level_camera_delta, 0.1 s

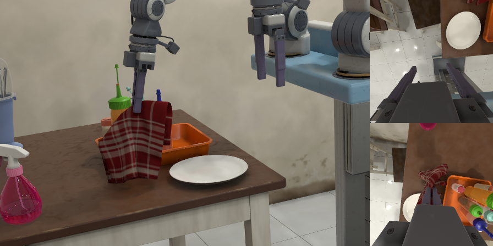R -150 366 1453, -21 97 -9, -39 0 92, 4. L 163 289 1318, 0 100 0, -33 0 94, 80. Camera 1316, -2 28 96, 100 8 0

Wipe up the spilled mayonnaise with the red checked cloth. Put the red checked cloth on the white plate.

R557473538503509492496 L500500500500500500500
